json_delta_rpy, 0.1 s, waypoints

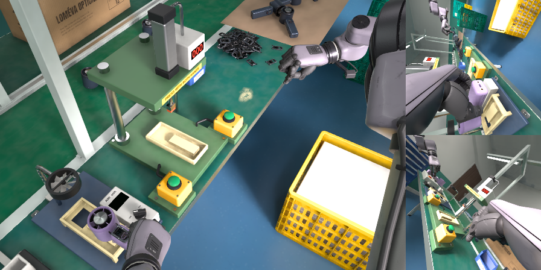R 359 -201 182, 47 40 -79, 42 69 59, 0, tips 30 74 64, 19 32 118, 5 44 74, -11 40 66, -27 38 60. L 334 421 152, 67 7 -74, -11 99 -1, 31, tips 15 -23 124, 22 -68 125, 5 -69 125, -12 -43 56, -28 -40 50. Base. Camera 43 564 838, 41 -51 -75, -78 -63 0

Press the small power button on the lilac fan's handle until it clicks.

{"right": {"position": {"x": -0.2, "y": -0.2, "z": 0.1}, "rotation": {"roll": 0.4, "pitch": 0.0, "yaw": 0.1}, "thumb": {"thumb_x": -6.0, "thumb_y": -28.0, "thumb_z": 16.0}, "index": {"index_x": 1.1, "index_y": 11.0, "index_z": 5.5}, "middle": {"middle_x": 0.0, "middle_y": 0.0, "middle_z": -0.1}, "ring": {"ring_x": 0.1, "ring_y": 0.0, "ring_z": -0.1}, "little": {"little_x": 0.2, "little_y": 0.2, "little_z": 0.2}}, "left": {"position": {"x": 0.3, "y": -0.6, "z": 0.1}, "rotation": {"roll": 0.1, "pitch": -0.4, "yaw": -0.5}, "grip": 0.16, "thumb": {"thumb_x": 3.5, "thumb_y": -31.9, "thumb_z": -11.0}, "index": {"index_x": -0.9, "index_y": 16.0, "index_z": -4.7}, "middle": {"middle_x": 0.0, "middle_y": 15.2, "middle_z": -6.4}, "ring": {"ring_x": 0.1, "ring_y": -0.1, "ring_z": 0.0}, "little": {"little_x": 0.4, "little_y": 0.6, "little_z": 0.8}}, "base": {"forward": 0.1, "left": -0.3, "turn_left": 0.0}}
